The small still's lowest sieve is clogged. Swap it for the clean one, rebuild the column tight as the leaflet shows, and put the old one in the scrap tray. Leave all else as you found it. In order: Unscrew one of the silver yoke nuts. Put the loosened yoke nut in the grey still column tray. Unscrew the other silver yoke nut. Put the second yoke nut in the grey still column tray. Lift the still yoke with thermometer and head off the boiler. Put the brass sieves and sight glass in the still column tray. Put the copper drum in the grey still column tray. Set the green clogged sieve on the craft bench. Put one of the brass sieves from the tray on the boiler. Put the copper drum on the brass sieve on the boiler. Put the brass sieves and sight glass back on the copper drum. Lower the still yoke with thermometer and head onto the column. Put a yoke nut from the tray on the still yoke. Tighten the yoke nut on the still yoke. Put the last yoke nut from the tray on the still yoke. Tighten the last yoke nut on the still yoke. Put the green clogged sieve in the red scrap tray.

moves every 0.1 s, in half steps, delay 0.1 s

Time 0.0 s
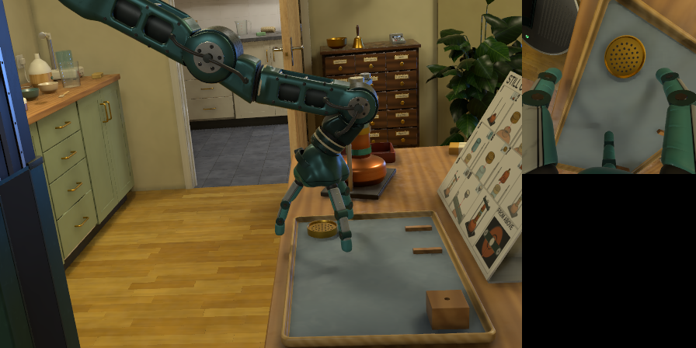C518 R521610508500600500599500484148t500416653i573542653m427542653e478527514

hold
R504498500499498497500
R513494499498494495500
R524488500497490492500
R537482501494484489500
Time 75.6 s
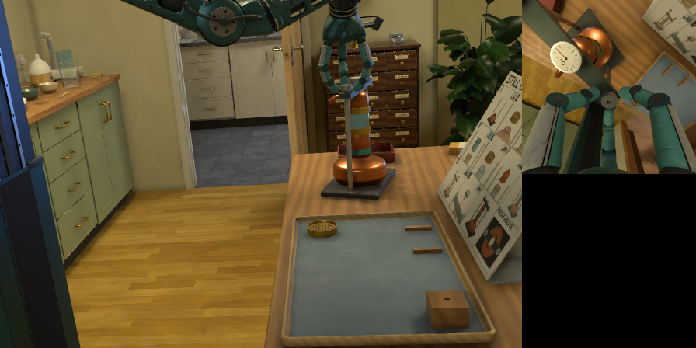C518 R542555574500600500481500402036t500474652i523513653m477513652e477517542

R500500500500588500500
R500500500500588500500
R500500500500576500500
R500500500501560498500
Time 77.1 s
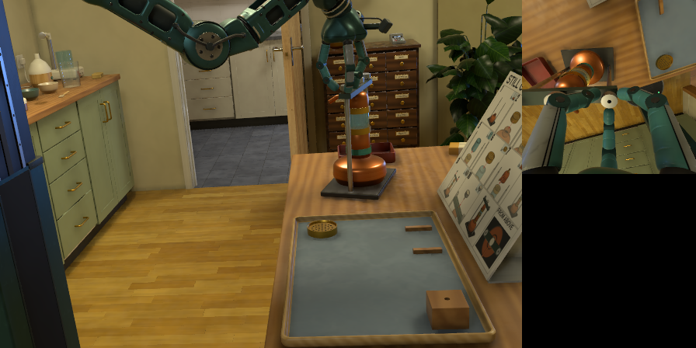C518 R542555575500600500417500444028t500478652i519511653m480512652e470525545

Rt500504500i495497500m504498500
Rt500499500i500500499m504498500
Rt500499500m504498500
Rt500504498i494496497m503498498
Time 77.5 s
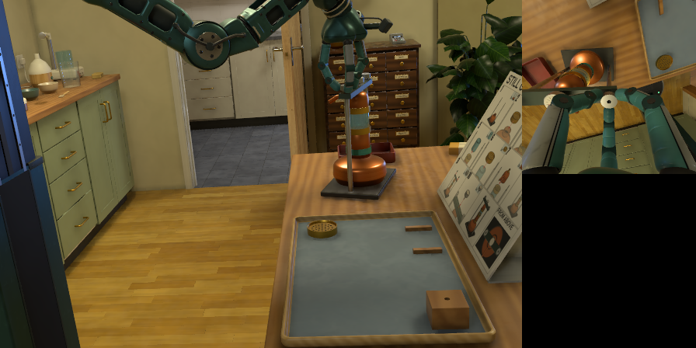C518 R542555575500600500417500444024t500479653i518510653m484509653e470525545

Rt500509497i487493495m509495495
R500500500500498500500t500511496i485491494m511494494
R500500500500486500500
R500498500500470500500
R500498500500450500500
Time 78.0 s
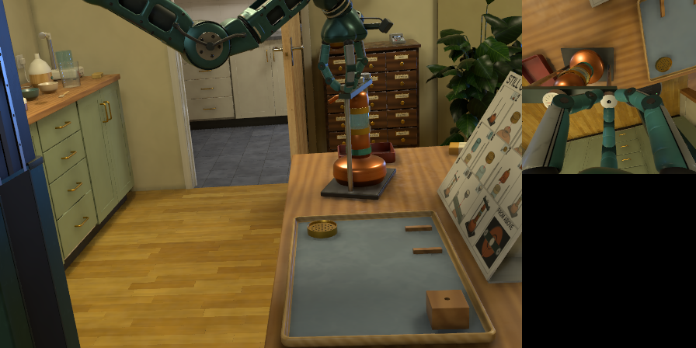C518 R542555574500600500423500436020t500481652i516509653m484509652e471525545

R500498500500436500500
R500498500500428500500
R500500500500426500500
R500498500500428500500
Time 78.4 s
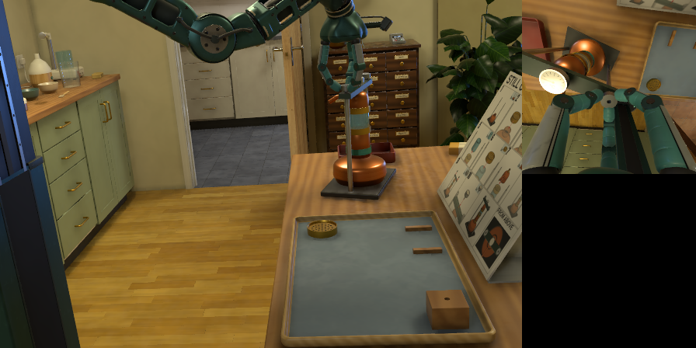C518 R542555574500600500462500407020t500481652i516509653m484509652e475520542

R500498500502428501500
R500498500502428501500
R499498502500426500500
R499498502500426500500
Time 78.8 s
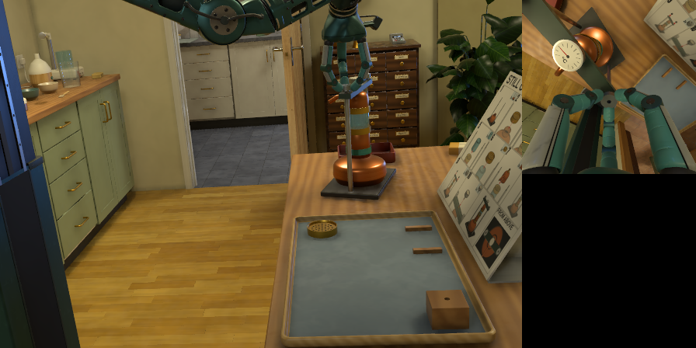C518 R542555574501600500520500402020t500481652i516509653m484509652e481511542

R500496500500430500500i486493493
R500496500500444500500t500510496i484492492m512493494
R500496500500458500500t500512495i482491490m513492493
R500496500500476500500t500513494i481490489m515491492
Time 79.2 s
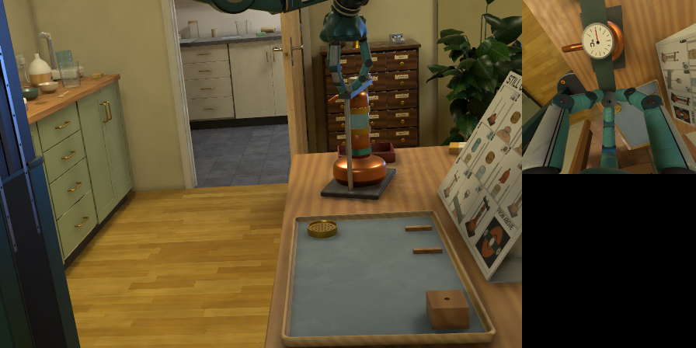C518 R542555574500600500552500415020t500482652i516509653m484509652e487497544

Ri481491489
Ri481491489
Ri481491489
Rt500510495i485493492m511493494
R499498502t500503499i495498498m504498498
R499500502t500499500i501500500m499500500
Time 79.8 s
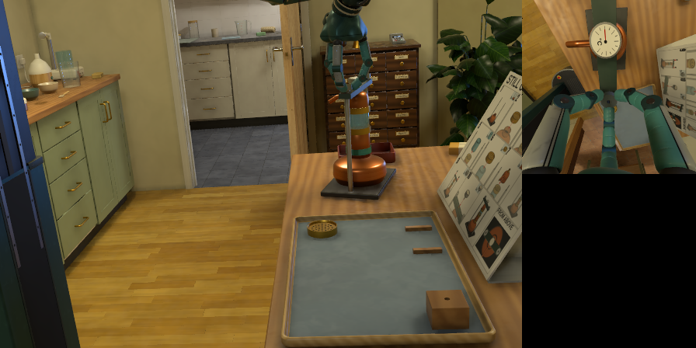C518 R542555574500600500556500417020t500481652i516509653m484509652e487494544

Rt500499500i501501500
R500502500500502500500t500498500i501501500m499501500
R500502500500518500500t500498500i502501500m498501500
R500502500500536500500t500494500i505503500m495503500
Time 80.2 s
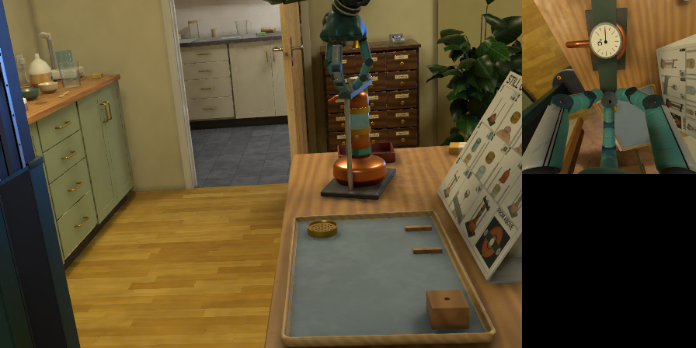C518 R542555574501600500554500416025t500479653i518510653m482510653e487496544

R498502499499560502500m494503500
R498500499500576500500m496502500
R498500499500586500500i502501499
R498500499500588500500
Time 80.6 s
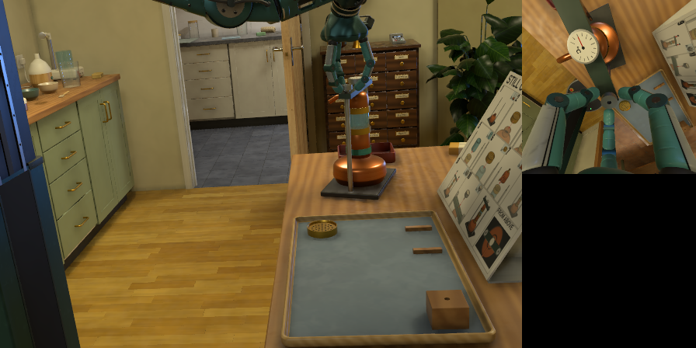C518 R542555574500600500504500400036t500474653i522513653m477513653e480513542

R499500502500588500500
R499500502500586500500
R500500500500586500500
R500500500500584500500
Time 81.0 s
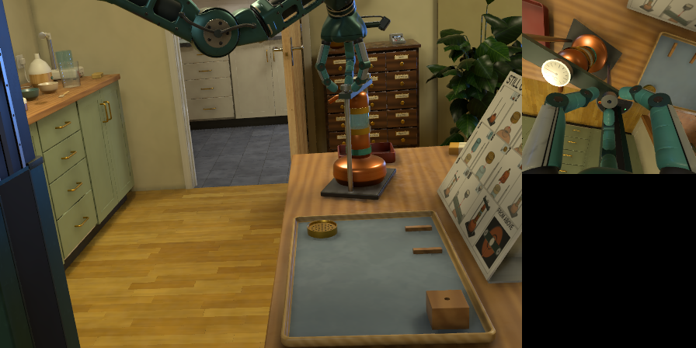C518 R542555574500600500451500413036t500474653i523513652m477513653e474522543

R497502501501570498500
R497500501501550498500
R499500502498528499500
hold
